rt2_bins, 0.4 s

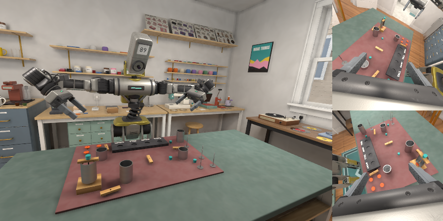R 461 -322 1090, 14 70 -70, 98 -20 0, 110. L 465 203 1114, 15 -82 -55, -96 -26 13, 110. Base. Camera 1206 -222 1269, -90 38 -22, 38 92 6

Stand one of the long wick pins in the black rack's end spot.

0 128 128 128 128 128 128 0 123 154 114 162 115 118 0 128 128 128
